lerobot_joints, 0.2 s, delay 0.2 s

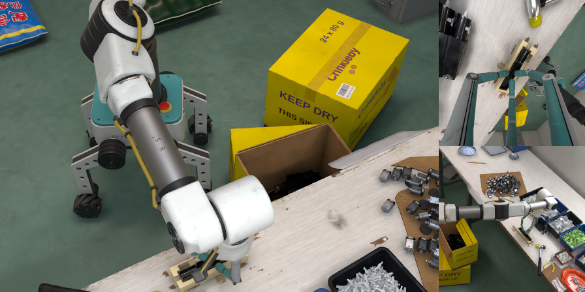R joints 42 94 -66 31 -60 93 0, 226 -819 777, -12 27 -96, -40 87 29, 15, tips 0 -15 200, 12 7 200, -11 7 199. Torso joints 239. Base. Camera 210 -1328 1700, 3 65 -76, 100 -5 0
{"j1.pos": 42.4, "j2.pos": 93.7, "j3.pos": -66.3, "j4.pos": 31.2, "j5.pos": -60.0, "j6.pos": 93.3, "j7.pos": 0.2, "grip.pos": 9, "thumb_x.pos": 0.0, "thumb_y.pos": -14.6, "thumb_z.pos": 199.9, "index_x.pos": 11.7, "index_y.pos": 6.9, "index_z.pos": 199.7, "middle_x.pos": -11.5, "middle_y.pos": 6.9, "middle_z.pos": 199.2, "t1.pos": 239.0, "forward.pos": 0.0, "left.pos": 0.0, "turn_left.pos": 0.0}

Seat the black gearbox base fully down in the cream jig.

{"j1.pos": 42.9, "j2.pos": 110.0, "j3.pos": -78.8, "j4.pos": 60.7, "j5.pos": -51.0, "j6.pos": 68.2, "j7.pos": 8.4, "grip.pos": 8, "thumb_x.pos": 0.0, "thumb_y.pos": -13.6, "thumb_z.pos": 199.9, "index_x.pos": 11.0, "index_y.pos": 6.9, "index_z.pos": 199.3, "middle_x.pos": -11.5, "middle_y.pos": 7.0, "middle_z.pos": 199.1, "t1.pos": 239.1, "forward.pos": 0.0, "left.pos": 0.1, "turn_left.pos": 0.0}
